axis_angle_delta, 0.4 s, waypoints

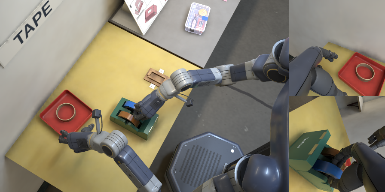R 487 48 914, 54 -5 -84, 9 100 0, 30, tips 15 25 124, 24 69 126, 7 70 125, -10 41 63, -22 40 56. L 663 243 969, 38 -43 -82, -74 -67 0, 96, tips 15 9 124, 24 -103 125, 6 -103 126, -10 -40 66, -21 -39 60. Base. Camera 357 449 2042, 11 -38 -92, -91 -41 5

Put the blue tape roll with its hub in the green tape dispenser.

right position: -0.9 -0.1 1.4; rotation: -0.81 0.40 -0.43 0.1; gripper: 2.9; thumb: 0.0 0.0 0.0; index: 0.0 0.0 0.0; middle: 0.0 -0.2 0.0; ring: 0.0 0.0 0.2; little: 0.1 -0.1 0.3
left position: 0.0 -0.1 0.0; rotation: 0.45 0.56 0.70 0.2; gripper: 9.5; thumb: 0.0 0.0 0.1; index: 0.0 0.0 0.0; middle: 0.0 0.0 0.0; ring: 0.0 0.0 0.0; little: 0.0 0.0 0.0
base: 0.0 0.0 0.0
